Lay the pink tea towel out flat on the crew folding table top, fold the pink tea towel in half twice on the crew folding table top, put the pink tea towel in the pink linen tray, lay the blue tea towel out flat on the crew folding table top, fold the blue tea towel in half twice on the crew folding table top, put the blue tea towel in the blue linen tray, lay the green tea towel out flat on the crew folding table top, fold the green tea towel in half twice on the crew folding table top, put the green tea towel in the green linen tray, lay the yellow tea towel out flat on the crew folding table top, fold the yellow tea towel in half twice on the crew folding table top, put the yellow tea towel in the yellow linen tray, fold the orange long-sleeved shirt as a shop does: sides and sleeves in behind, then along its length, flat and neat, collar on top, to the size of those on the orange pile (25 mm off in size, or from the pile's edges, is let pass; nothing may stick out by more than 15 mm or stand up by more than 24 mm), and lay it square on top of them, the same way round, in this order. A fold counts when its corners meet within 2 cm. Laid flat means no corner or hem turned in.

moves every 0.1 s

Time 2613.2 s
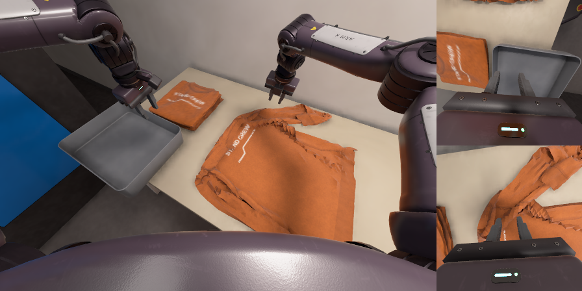C555 R562612394510596524586503450033e580533310 L443592353501599512455511411040e396514287 E500555

R489506505500500498503 L524511495496483496500
R489506505500500498500 L524510495497483496500e514497511
R490506505500501498500 L525511496497483497500e516494509
R489507504500501498500 L525513497498483497500e517497511
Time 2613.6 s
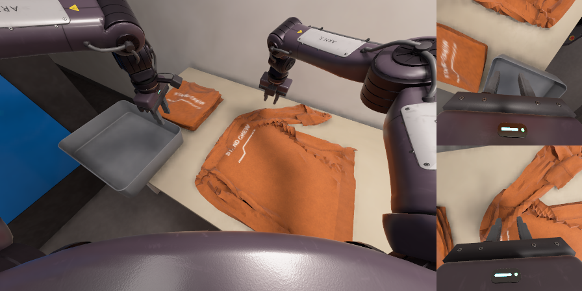C555 R558614396513596524586501449033e574535312 L453596351503600509477509403040e401514292 E500555

R490508503 L524515498498482498500
R489508503 L524516499498482499500
R489508503 L524517499498483499500
R489509502 L524518499499483499500
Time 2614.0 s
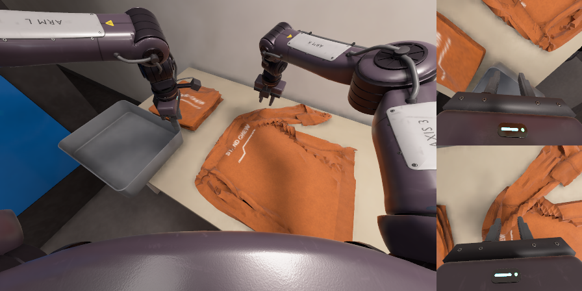C555 R554617397514596524586500449036e570537313 L465603350503600507507506400040e407516298 E500555

R490509501500500499500 L524518499499482500503
R490509501 L524518498499482500500
R490509502501500499500 L524518498499482500500
R489509502 L524518499499483499495
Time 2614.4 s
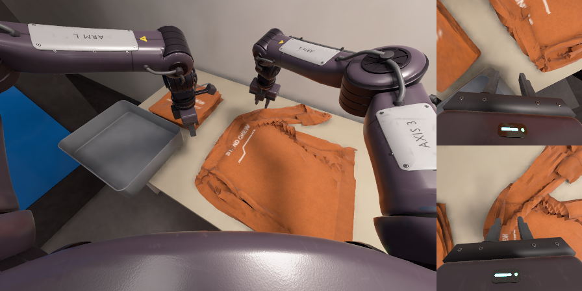C555 R549621397515596525586500449036e567539314 L476610349501600506534505406043e415521304 E500555

R488509501 L524518499498483499500
R489509501 L523518499498482499500e525507511
R490509502 L523517500499482500505
R491509502501500500500 L524517499499483500500
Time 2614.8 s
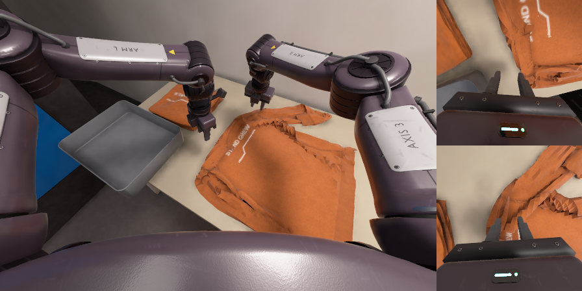C555 R545624397515596525586500449036e563541315 L487617348500600503558503419038e425526309 E500555

R491510501 L524517497499483499500
R490509501 L524518498499482499500
R489508502 L524519499499482500500e528508506
R490508502500500499500 L523518499499484500503e530503504
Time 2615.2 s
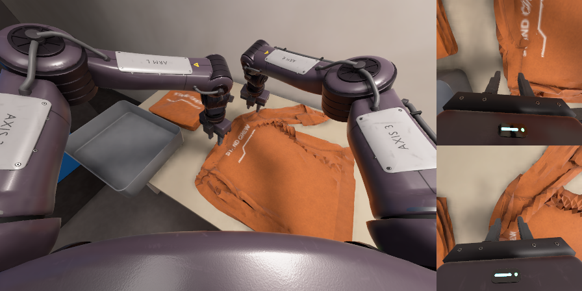C555 R541627397515595526586500449036e561543315 L498625347499600502578502437038e435532313 E500555

R492508502 L521516499499485499500e527505502
R493507501 L515512500499489499500e519507502
R495505501 L508507501499493500500
R497502502501500500500 L503503502500497500503
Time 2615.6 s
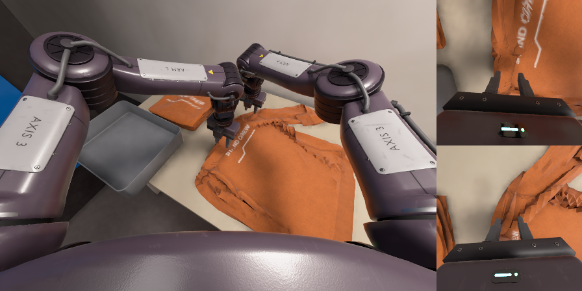C555 R539629397516595526586500449036e558545315 L504629347499600500586501449041e442535314 E500555

L500503500500500500503
L499501501500500499495
hold
L498501501500500500500
